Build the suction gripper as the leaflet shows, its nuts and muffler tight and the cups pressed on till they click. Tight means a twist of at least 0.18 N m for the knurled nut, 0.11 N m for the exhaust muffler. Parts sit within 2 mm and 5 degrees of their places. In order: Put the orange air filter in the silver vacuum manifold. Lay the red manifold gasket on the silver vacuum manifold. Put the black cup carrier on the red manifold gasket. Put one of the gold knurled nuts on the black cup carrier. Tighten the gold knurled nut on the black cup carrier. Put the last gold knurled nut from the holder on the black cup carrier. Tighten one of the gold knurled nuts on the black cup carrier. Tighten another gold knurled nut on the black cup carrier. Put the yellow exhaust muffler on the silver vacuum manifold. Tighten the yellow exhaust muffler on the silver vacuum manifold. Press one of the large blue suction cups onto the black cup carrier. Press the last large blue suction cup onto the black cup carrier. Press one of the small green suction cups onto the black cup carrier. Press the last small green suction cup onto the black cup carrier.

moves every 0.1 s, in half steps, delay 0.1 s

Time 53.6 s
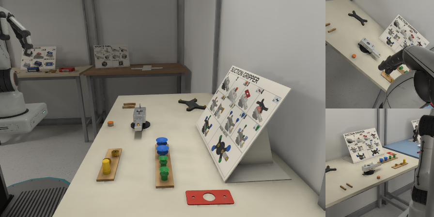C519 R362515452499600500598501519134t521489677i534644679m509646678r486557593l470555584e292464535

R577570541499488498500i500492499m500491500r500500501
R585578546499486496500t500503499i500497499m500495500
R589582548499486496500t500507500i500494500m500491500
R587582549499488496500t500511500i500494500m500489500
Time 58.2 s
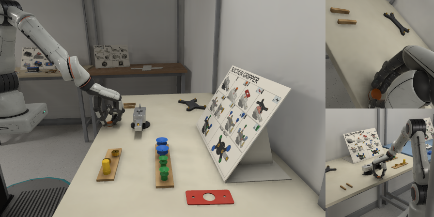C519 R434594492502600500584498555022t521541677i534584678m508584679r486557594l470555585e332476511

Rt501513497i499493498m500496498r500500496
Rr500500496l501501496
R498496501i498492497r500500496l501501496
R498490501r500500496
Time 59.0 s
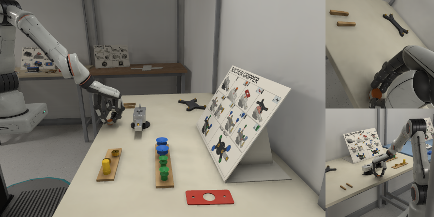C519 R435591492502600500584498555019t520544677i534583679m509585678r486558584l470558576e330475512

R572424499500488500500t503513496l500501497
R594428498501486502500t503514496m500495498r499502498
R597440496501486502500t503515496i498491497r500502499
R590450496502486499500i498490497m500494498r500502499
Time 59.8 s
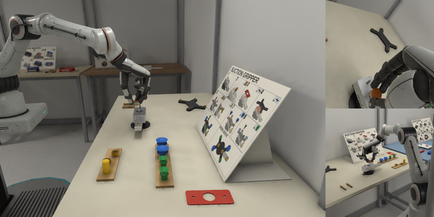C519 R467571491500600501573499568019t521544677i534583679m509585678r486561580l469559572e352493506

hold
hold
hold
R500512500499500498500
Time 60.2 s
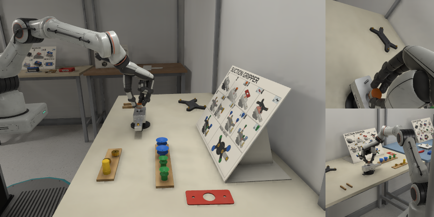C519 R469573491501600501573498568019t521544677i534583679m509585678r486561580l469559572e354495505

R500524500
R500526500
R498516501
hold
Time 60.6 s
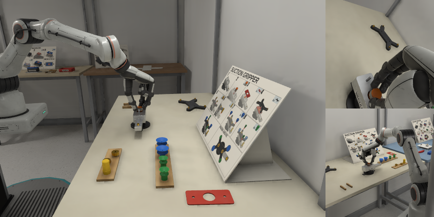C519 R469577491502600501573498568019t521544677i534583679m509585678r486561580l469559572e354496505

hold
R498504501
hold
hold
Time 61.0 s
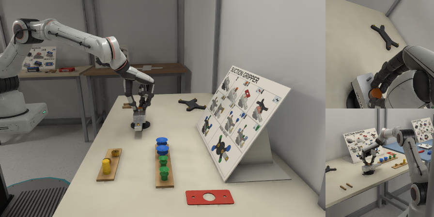C519 R469577491502600501573498568019t521544677i534583679m509584678r486561580l469559572e354495505

hold
Rt502512497i499493497m500496498
Rt501504499i500497499m500499499
Rt500499500i500501500m500501500
Rt500499500i499501500m500501500
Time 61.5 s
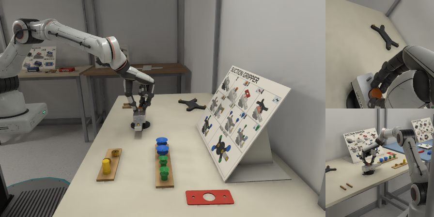C519 R469578491502600501573498568019t522544677i535583679m509584677r486561580l469559572e354496505

Rt500498500i499502500m500502500
Rt500498500i500502500m500503500
Rt500494500i500507500m500507501r500499502l500499502
Rt500491500i500512499m500509500r500500505
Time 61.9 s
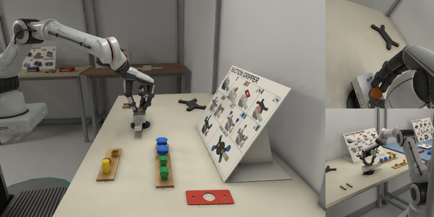C519 R469578491502600501573498568023t522542677i534586679m509587677r486561580l469559572e355496505

Rt500490500i500509499r500498505l501497507
Rt500492500i500504499m500503500r500495506l501498505
Rr500496506l501497505
Rr500498505l501498504
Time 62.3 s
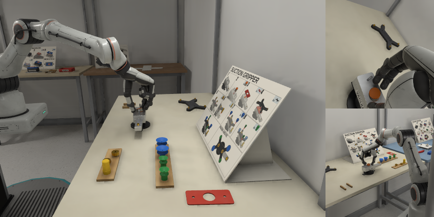C519 R469578491502600501573498568041t521533676i534596678m509595678r486558586l469556578e355496505

Rt500499500l501499504
Rr500500503
Rt500501500r500500503l500501502
Rt500501501l500501502
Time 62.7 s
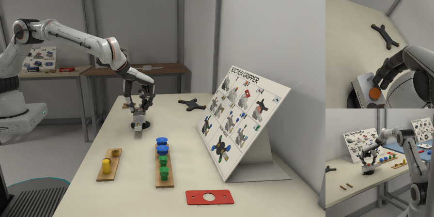C519 R469578491502600501573498568042t521532676i534596678m509595678r486556591l470555583e355496505

Rt500502501r500501502
hold
Rt500502500
R498494501t500503500
R498486501
R498462501
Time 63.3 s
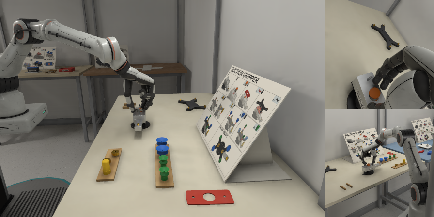C519 R469578491501600501573498568040t521534677i534596678m509595678r486557594l470556584e355496505

R497440502t500502499
R497452502t500502499
R498482501
Rt500501500
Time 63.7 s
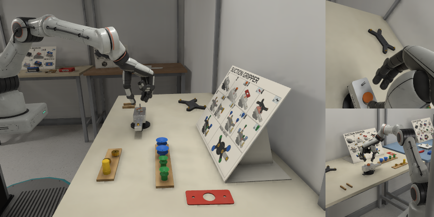C519 R469568491502600501573498568037t522537676i534596678m509595678r486557594l470556585e353494506

hold
hold
Rt499495501i499506502m500496497
Rt499480503i497523504m498479482
Rt499462502i494535502m499466455
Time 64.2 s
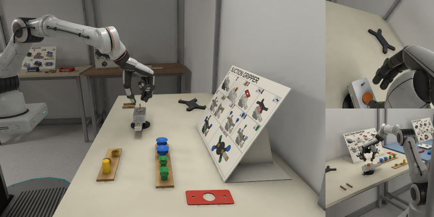C519 R469569491502600501573498568037t522537677i534597678m509594677r486557594l470556585e354494506

Rt501457499i492538498m500474446
Rt501469497i492531495m502489455
Rt500481496i493518496m501498476
Rt500492498m501498489
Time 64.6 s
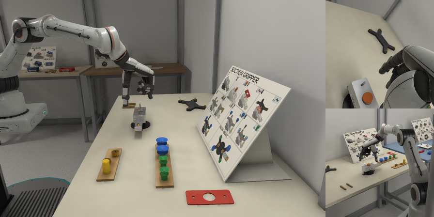C519 R469569491502600501573498568088t522492677i525641679m508562620r486557594l470556585e353494506

Rm500500492
Rt500502501i499498501
R498500501500502500500t500507501i500494501
R498502501500506500500t500507502i500496501m500500499
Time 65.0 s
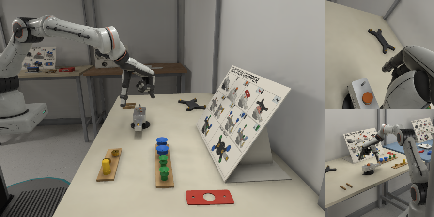C519 R469569491502600501573498568098t521485675i521646677m509561607r486557594l470556585e353494506

R498502501498508501500t500511502i500493502m500500497r500501497l501500498
R497502499498506501500t500503500i500496500m500500499r499500500l501500500
R498504501500506500500t500506500i500490500r500500501
R498504501500508500500t500505499i500492499l500500501
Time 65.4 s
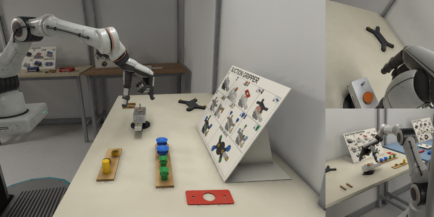C519 R469570491501600500576499565084t521494677i521638679m509562604r486557592l470556583e353493506

R498502501498508501500i500491500m500500501
R498502501498508501500t500504498i500489500
R498502501498508501500t500509500i500489500
R497504499497508499500t500512500i500490500
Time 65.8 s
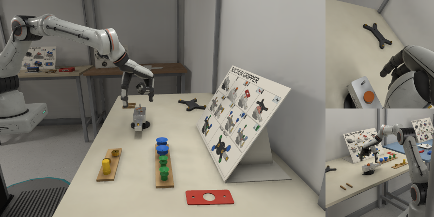C519 R469571491500600500580500560072t522500677i521626678m509562605r486557594l470556585e352492507

R497504499499506498500t500512500i500489496
R498502501500506500500t500510500i500489490
R498500501t500509499i501488483
Rt500510493i502489482
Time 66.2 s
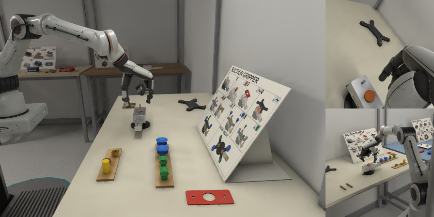C519 R470572491500600500583501555050t522514677i521610674m509562605r486557594l470556585e351491508

Rt500511486i502490488
Rt500508485i501497495
Ri501497499
Rt501504490i500499500
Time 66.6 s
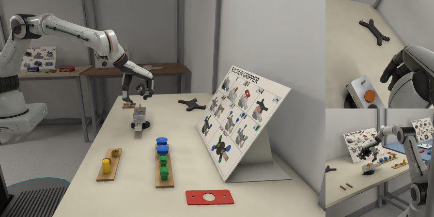C519 R470572491499600500583501555031t522528664i524598656m509562605r486557594l470556585e351491508

Rt501505494
hold
Rt501504499
hold
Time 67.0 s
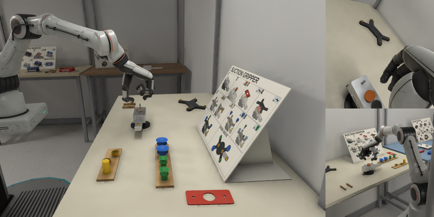C519 R470572491499600500583501555025t523533655i524597656m509562605r486557594l470556585e351491508

hold
Rt500502500i500499500
R498504501
R498518501t500502499i500498499r500500499
R498530501t500501500i500500501
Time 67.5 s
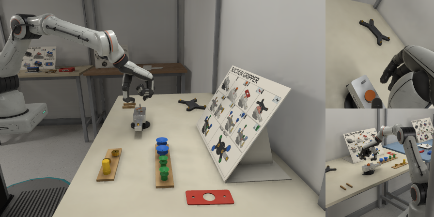C519 R470573491499600500583501555021t523536655i524596656m509562605r486557594l470556585e351491508

R497534499i500501500
R497532499i500501500
R498532501
R498526501
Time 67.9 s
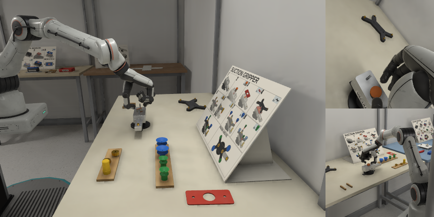C519 R470581491499600500583501555021t523537655i524597656m509562605r486557593l470556584e352492507

hold
hold
hold
R498498501t501504500i500496501
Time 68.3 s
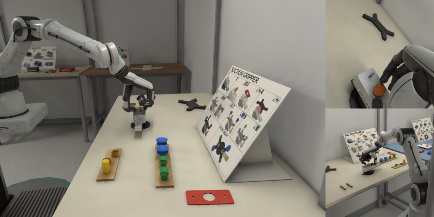C519 R470584491499600500583501555021t523537655i524597656m509562605r486557593l470556584e353493507

Rt501505500
Ri501495500
Ri501494500
Ri500499500
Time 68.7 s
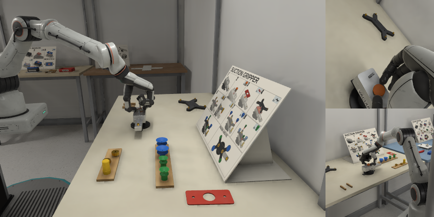C519 R470584491499600500583501555014t524542655i525593657m509561605r486557593l470556584e353493507

Rt500497499i500499499
Rt500499499i500498499m500500498r500500499l500500499
Rt500504498i501493498m500499495r500500496l501500496
Rt501507498i501493498
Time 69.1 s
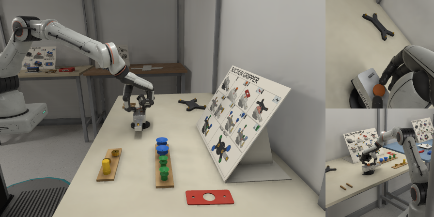C519 R470584491499600500583501555014t524540654i525590656m509562604r486557593l470556584e353493507

Rt501507498i501494498m500500495r500500496l501501496
Ri501495498m500500495r500500496l501501496
Rr500500496
Ri501494498m500500496r500501496l500501497
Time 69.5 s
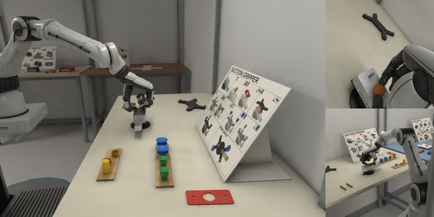C519 R470584491499600500583501555009t525543654i525587656m509561597r486557587l470557578e353493507

Rt500506499m500500496r499501496l500501497
Ri501493498m500500496r499501496l500501497
Rm500501496r499501496l500501497
R498496501
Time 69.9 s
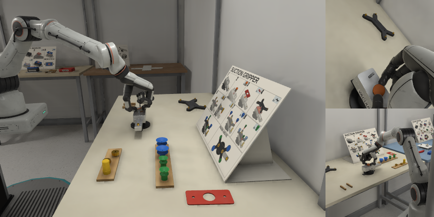C519 R470583491499600500583501555009t524544654i525587656m509561593r486558583l470558575e353493507

R498492501m500502498r500502498l500501498
R497486502
R496482501m500502498r500502499l500501499
R497478499
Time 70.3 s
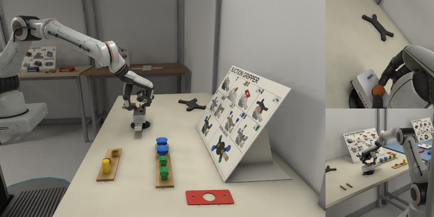C519 R469581491500600500583501555010t524543655i525587657m509563590r486559580l469559572e352492507

R497468499
R491448501t501507498i501494498r499501499
R471444503
R431470509
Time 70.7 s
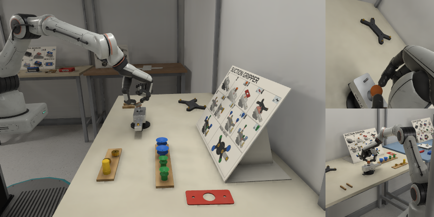C519 R468573491500600500583500555009t524544655i525585656m509564589r486560580l469560572e351490508

R404508513
R399540512
R406560509
R414574509
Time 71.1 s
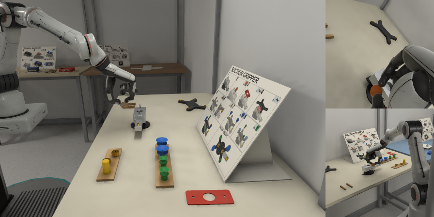C519 R447579493501600499584500555009t524544655i525585657m509564589r485561579l469560572e334477513

R430574507499500503500
R453570506
R478552503
R491528501
